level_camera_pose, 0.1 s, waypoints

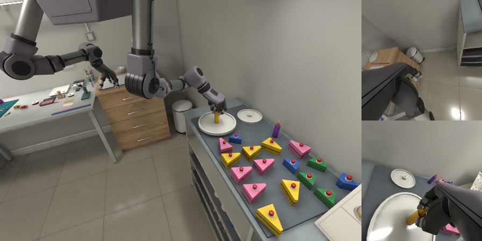R 133 502 749, 0 100 1, 93 0 -36, 16, tips 13 31 124, 22 62 125, 5 62 125, -12 43 56, -28 40 50. L -475 392 952, -20 94 -27, -49 -34 -80, 96, tips 15 12 123, 26 -105 124, 5 -106 125, -16 -106 122, -40 -102 103. Base. Camera 604, -6 58 81, 99 11 0
R533625437500600501593500464016t500500500i500500500m500500500r500500500l500500500 L381598488480594473451466420096t500500500i500500500m500500500r500500500l500500500 B500500500

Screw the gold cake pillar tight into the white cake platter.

R533626437500600501594500465004t500499500m500500501r500499500l501499501 L381598488481595473451467419096
